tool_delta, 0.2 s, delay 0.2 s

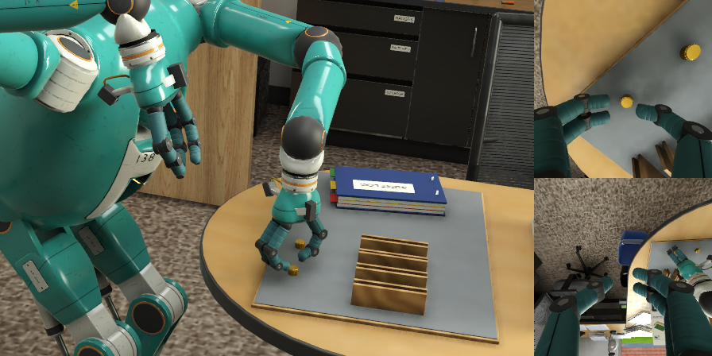R -87 488 1144, 36 93 -8, 18 1 98, 27, tips 0 -23 146, 12 21 147, -12 21 147. L 91 756 1346, -1 100 0, 80 1 60, 30, tips 0 24 130, 12 -23 130, -12 -23 130. Base. Camera 1521, 3 40 91, 100 -6 0

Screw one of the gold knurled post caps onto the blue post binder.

Rt500500500i500500500m500500500 L506505508500500500499t500500500i500499500m500500500 B500500500
